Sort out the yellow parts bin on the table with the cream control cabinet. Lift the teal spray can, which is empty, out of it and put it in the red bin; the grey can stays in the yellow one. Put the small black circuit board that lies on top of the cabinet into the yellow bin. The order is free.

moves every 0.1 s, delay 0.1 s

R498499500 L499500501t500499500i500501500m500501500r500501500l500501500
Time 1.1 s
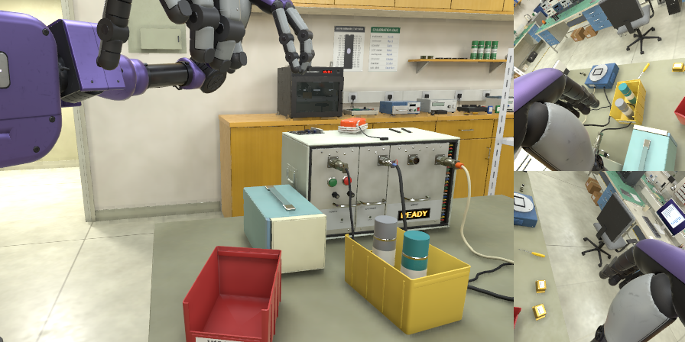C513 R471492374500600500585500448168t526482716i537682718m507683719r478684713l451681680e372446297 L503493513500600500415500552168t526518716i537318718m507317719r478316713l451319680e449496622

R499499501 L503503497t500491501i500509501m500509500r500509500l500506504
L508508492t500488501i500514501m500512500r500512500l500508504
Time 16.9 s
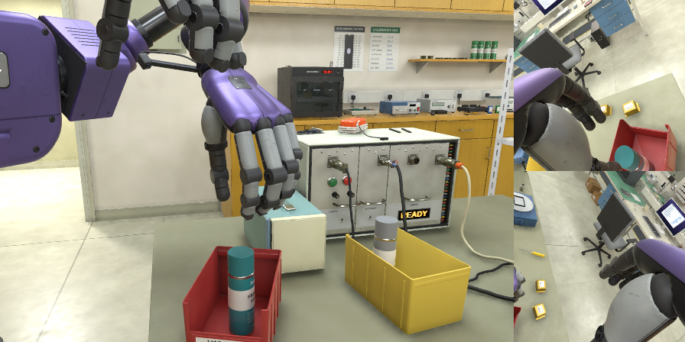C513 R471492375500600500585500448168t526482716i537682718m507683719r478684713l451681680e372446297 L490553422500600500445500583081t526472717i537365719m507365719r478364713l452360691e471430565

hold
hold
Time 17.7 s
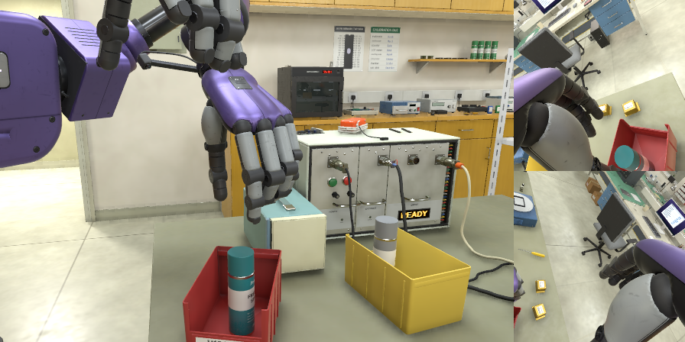C513 R471492375500600500585500448168t526482716i537682718m507683719r478684713l451681680e372446297 L491553422500600500445500583096t526497720i531338722m509411681r479406687l457394684e471430565

Lt501519497m502512453r503525435l505538428
Lt500509498m501502481l501509448
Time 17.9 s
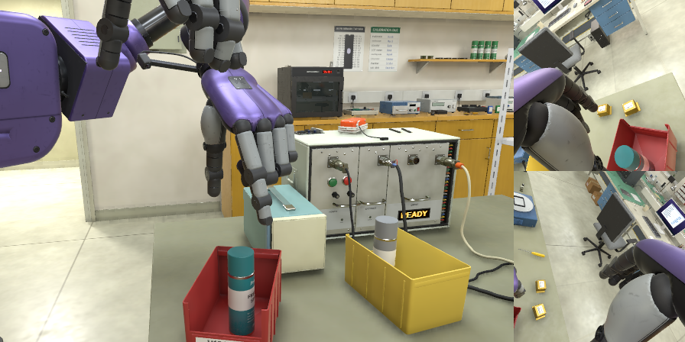C513 R471492375500600500585500448168t526482716i537682718m507683719r478684713l451681680e372446297 L491553422500600500445500583117t527513718i527319718m510422640r482430631l463434626e471430565

Lm501502490
Lm500501495r500500496l501499493
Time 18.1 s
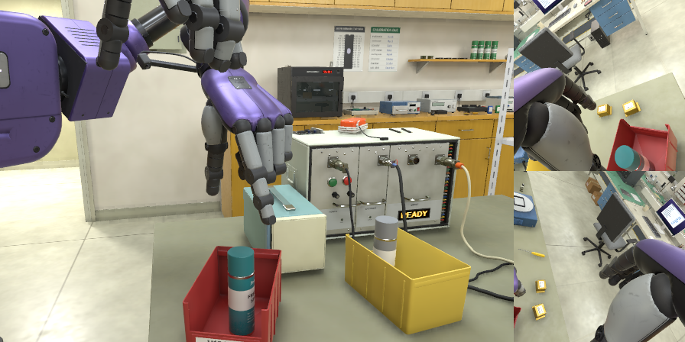C513 R471492375500600500585500448168t526482716i537682718m507683719r478684713l451681680e372446297 L491553422500600500445500583121t527518716i527318717m511424633r482431622l462432607e471430565

Lr500500496l501500497
Lr500500496
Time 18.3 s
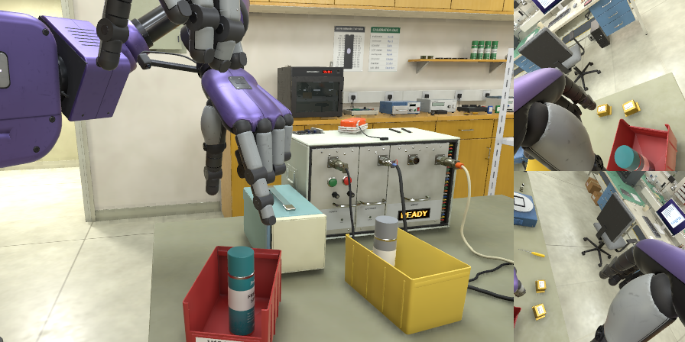C513 R471492374500600500585500448168t526482716i537682718m507683719r478684713l451681680e372446297 L491553422500600500445500583122t526518716i527318717m511424630r482431620l463432606e471430565

L499499503t500491502i499510502r500499496
L500495510499500499500t500483502i499518502
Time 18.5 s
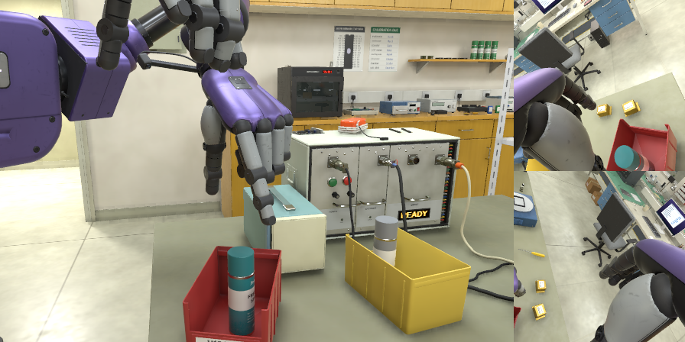C513 R471492374500600500585500448168t526482716i537682718m507683719r478684713l451681680e372446297 L491553422500600500445500583118t527517717i527320718m511424630r482431618l463432604e471430565

L502491519498499498500i500516501r500499498
L503487529497498498500t499490500i500511500
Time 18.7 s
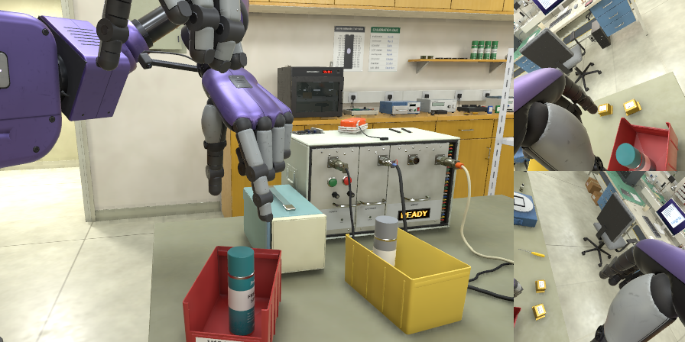C513 R471492374500600500585500448168t526482716i537682718m507683719r478684713l451681680e372446297 L492551426502600498444502583097t527503718i526335720m511424630r483430617l463432604e469432571

L503485535498499498500t499492499i500511500
L504484538498499498500t500491499i500512500
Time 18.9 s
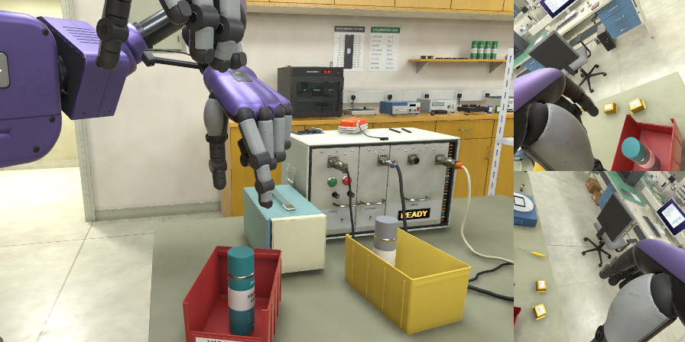C513 R471492375500600500585500448168t526482716i537682718m507683719r478684713l451681680e372446297 L492548433504600495444507582091t526499718i526340720m511424630r483430616l463432604e465437583

L505483540498498498500t500490500i500511500e486528541
L505484540499497498500t500489500i500511500e486529537
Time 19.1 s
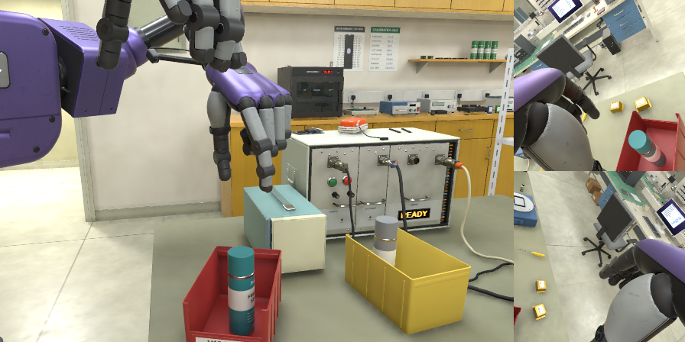C513 R471492374500600500585500448168t526482716i537682718m507683719r478684713l451681680e372446297 L494544441506599491443511581080t526492718i526349719m511424630r483430616l463432604e460447597

L505485538501498498500t500488500i500512500e488527528
L504486535502498499500t500490500i500512500
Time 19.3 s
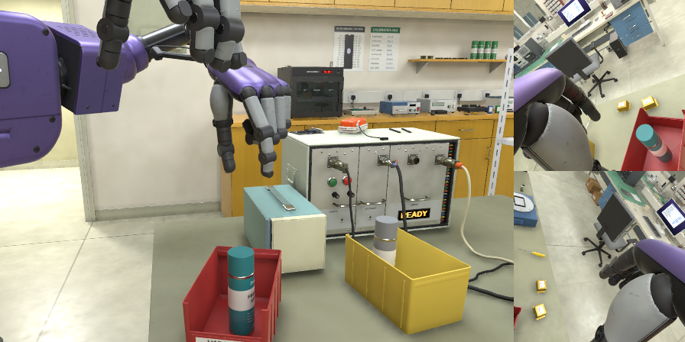C513 R471492375500600500585500448168t526482716i537682718m507683719r478684713l451681680e373446297 L495541449509599488442515580069t526485718i526356720m511424630r483430616l463432604e455460609

L504487531502498499500t500490500i500512500
L504489528502499499500t500490500i500512500
